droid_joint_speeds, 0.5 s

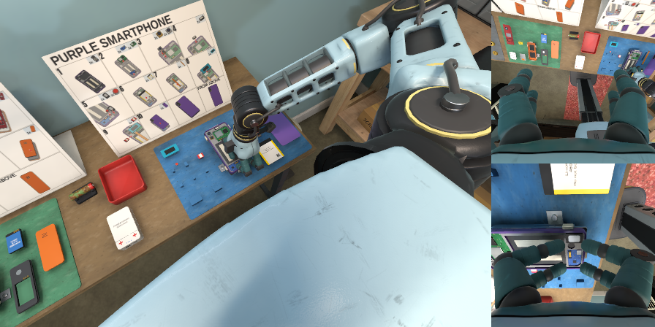R joints 74 68 -112 125 -116 58 71, 336 -225 863, 1 12 -99, -99 14 0, 18, tips 19 -17 109, 19 17 109, -19 17 109, -19 -17 109. L joints 121 29 -88 67 -70 115 -47, 508 172 1317, 0 0 -100, 0 -100 0, 112, tips 19 66 131, 19 -66 131, -19 -66 131, -19 66 131. Torso joints 781. Base. Head -40 64. Camera 102 -44 1461, 33 -28 -90, -65 -76 0

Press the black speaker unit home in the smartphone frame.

[-0.02, 0.00, -0.02, -0.02, -0.03, -0.05, 0.00, 1.00, 0.000, 0.015, 0.000, 0.000, -0.015, 0.000, 0.000, -0.015, 0.000, 0.000, 0.015, 0.000, 0.00, 0.00, 0.00, 0.00, 0.00, 0.00, 0.00, 0.00, 0.000, 0.000, 0.000, 0.000, 0.000, 0.000, 0.000, 0.000, 0.000, 0.000, 0.000, 0.000, 0.000, 0.000, 0.000, 0.000, 0.00, 0.00]
